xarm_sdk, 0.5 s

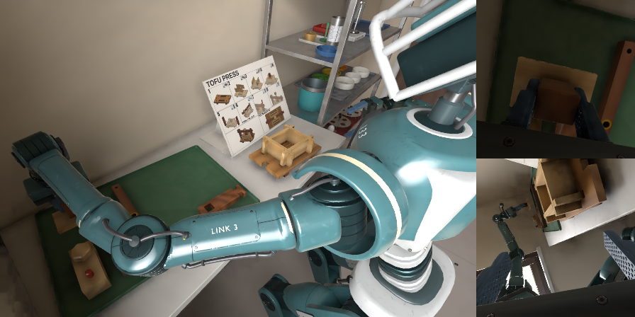R 317 -302 961, 27 91 -31, -6 -31 -95, 110. L 526 598 934, 24 1 -97, 5 -100 0, 39. Base. Camera -54 525 1448, 59 -48 -64, -61 -79 3
right.set_servo_cartesian([317.4, -301.9, 960.7, -108.4, -1.5, -16.3])
right.set_gripper_position(850)
left.set_servo_cartesian([526.5, 597.6, 933.7, 180.0, -14.1, 2.7])
left.set_gripper_position(305)
base.move(0.0, 0.0, 0.0)

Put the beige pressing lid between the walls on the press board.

right.set_servo_cartesian([317.0, -301.9, 960.8, -108.3, -1.6, -16.3])
left.set_servo_cartesian([515.8, 515.1, 959.0, 179.9, -14.1, 2.6])
left.set_gripper_position(10)
base.move(-0.2, 0.1, 0.0)
